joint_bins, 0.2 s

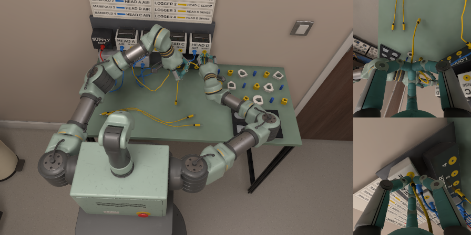R joints 79 57 -92 105 4 -48 -10, 700 -296 1047, 98 12 -13, -16 86 -48, 7, tips 0 -11 147, 10 5 146, -10 6 147. L joints 90 -8 -60 62 -132 113 91, 535 -181 1091, 0 -43 -91, 50 78 -37, 0, tips 0 8 133, 7 -5 134, -7 -4 134. Torso joints 352. Base. Camera -284 -134 2035, 53 -3 -85, 2 -100 5

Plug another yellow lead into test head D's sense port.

129 124 128 121 128 132 127 30 128 138 120 117 121 117 139 122 117 130 127 128 120 129 127 123 4 128 121 122 118 133 119 138 134 118 128 128 128 128
